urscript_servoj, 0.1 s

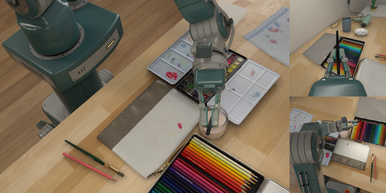R joints -16 38 115 -96 70 -22, 554 -40 169, 50 -83 -26, -87 -49 -10, 6. Camera 662 -284 628, -43 39 -81, 79 61 -13
servoj([-0.2800, 0.6614, 2.0018, -1.6782, 1.2211, -0.3852])
rq_move(232)

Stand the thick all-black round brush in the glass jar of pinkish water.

servoj([-0.3095, 0.7199, 1.9929, -1.6689, 1.2401, -0.3341])
rq_move(255)
